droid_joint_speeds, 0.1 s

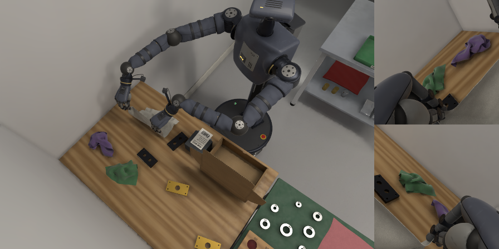R joints 80 24 -77 36 107 -49 -34, 773 -193 175, 7 18 -98, 81 57 16, 0, tips 11 53 122, 21 49 125, 1 51 126, -12 47 122, -27 49 110. L joints 72 13 -74 75 30 -70 66, 697 -3 175, 19 -7 -98, -98 -1 -19, 0, tips 16 -49 124, 22 -55 127, 5 -43 123, -13 -47 122, -27 -49 109. Torso joints 729. Base. Camera 817 621 1386, -20 -40 -89, -85 52 -5

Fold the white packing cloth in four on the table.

[-0.02, 0.05, -0.01, 0.08, -0.01, 0.03, 0.03, 1.00, 0.000, 0.000, 0.000, 0.000, 0.000, 0.000, 0.000, 0.000, 0.000, 0.000, 0.000, 0.000, 0.000, 0.000, 0.000, -0.02, 0.01, -0.01, 0.04, -0.02, -0.01, 0.03, 1.00, 0.000, 0.000, 0.000, 0.000, 0.000, 0.000, 0.000, 0.000, 0.000, 0.000, 0.000, 0.000, 0.000, 0.000, 0.000, 0.000, 0.000, 0.000, 0.00]
